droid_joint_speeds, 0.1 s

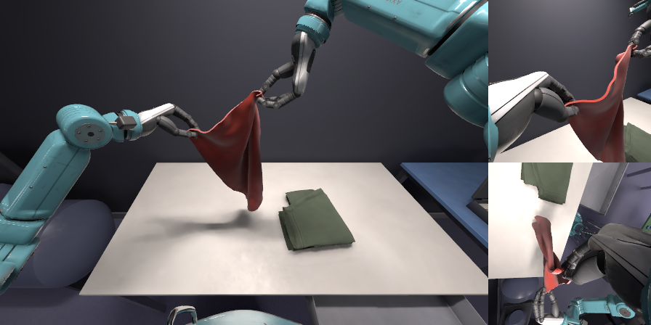R joints 114 19 -91 57 -48 97 -13, 511 -45 1431, 19 83 -53, -55 -36 -76, 0, tips 12 40 124, 21 53 125, 4 55 125. L joints 42 44 -23 117 64 -58 46, 503 143 1332, 17 -70 -70, -94 10 -33, 1, tips 16 -40 123, 20 -56 125, 4 -56 125. Torso joints 514. Base. Head 0 42. Camera 103 0 1578, 74 0 -67, 0 -100 0

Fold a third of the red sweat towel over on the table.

[-0.10, 0.01, -0.01, -0.06, 0.01, -0.15, 0.11, 1.00, 0.000, 0.000, 0.000, 0.000, 0.000, 0.000, 0.000, 0.000, 0.000, 0.18, -0.02, -0.11, 0.09, -0.52, -0.16, 0.09, 1.00, 0.000, 0.000, 0.000, 0.000, 0.000, 0.000, 0.000, 0.000, 0.000, 0.000, 0.000, 0.000, 0.00, 0.00, 0.00]
